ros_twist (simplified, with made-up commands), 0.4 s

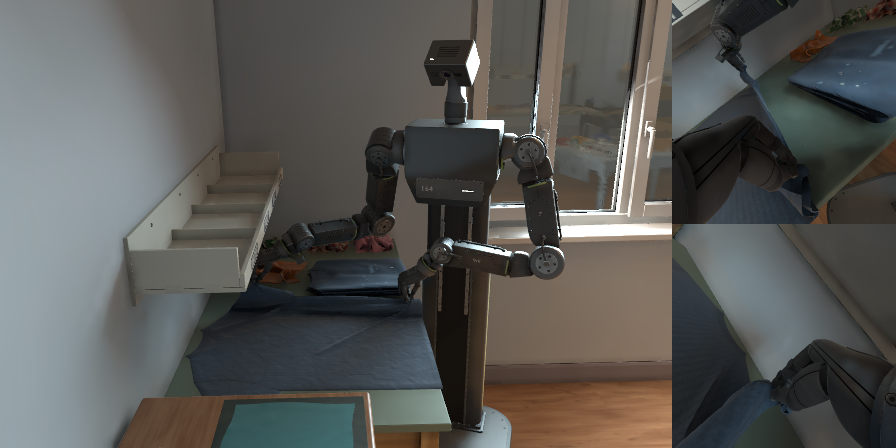R 251 -586 124, 12 -40 -91, 63 -68 38, 0, tips 13 30 105, 18 42 105, 4 43 107, -10 40 103, -23 40 92. L 119 -118 72, -17 -6 -98, -22 98 -2, 0, tips 13 -29 104, 18 -38 104, 3 -39 106, -10 -39 103, -23 -40 92. Base. Camera 1798 249 867, -90 -32 -31, -33 94 -2

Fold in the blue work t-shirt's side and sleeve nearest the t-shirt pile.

right_twist: {linear: {x: 0.000, y: 0.000, z: 0.000}, angular: {x: 0.00, y: 0.00, z: 0.00}}
right_gripper: {position: 0.000}
right_thumb: {thumb_x: 0.000, thumb_y: 0.000, thumb_z: 0.000}
right_index: {index_x: 0.000, index_y: 0.000, index_z: 0.000}
right_middle: {middle_x: 0.000, middle_y: 0.000, middle_z: 0.000}
right_ring: {ring_x: 0.000, ring_y: 0.000, ring_z: 0.000}
right_little: {little_x: 0.000, little_y: 0.000, little_z: 0.000}
left_twist: {linear: {x: 0.000, y: 0.000, z: 0.000}, angular: {x: 0.00, y: 0.00, z: 0.00}}
left_gripper: {position: 0.000}
left_thumb: {thumb_x: 0.000, thumb_y: 0.000, thumb_z: 0.000}
left_index: {index_x: 0.000, index_y: 0.000, index_z: 0.000}
left_middle: {middle_x: 0.000, middle_y: 0.000, middle_z: 0.000}
left_ring: {ring_x: 0.000, ring_y: 0.000, ring_z: 0.000}
left_little: {little_x: 0.000, little_y: 0.000, little_z: 0.000}
cmd_vel: {linear: {x: 0.000, y: 0.000}, angular: {z: 0.000}}
